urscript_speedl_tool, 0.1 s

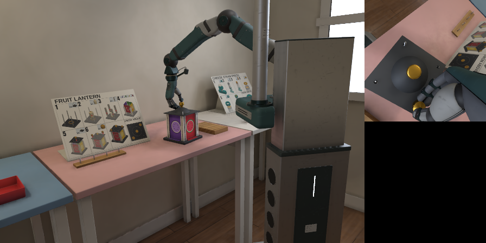R -25 262 1450, 47 80 38, -62 60 -50, 15, tips 15 32 125, 21 61 126, 3 63 126. Base. Camera 437, -1 24 97, 100 4 0

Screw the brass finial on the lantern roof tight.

speedl(in_tool([-0.015, -0.004, 0.003, 0.00, 1.14, 1.52]), a=5)
rq_move(255)
set_thumb([0.001, 0.027, -0.010])
set_index([0.000, 0.000, 0.000])
set_middle([0.000, 0.000, 0.000])
set_base([0.000, 0.000, 0.00])
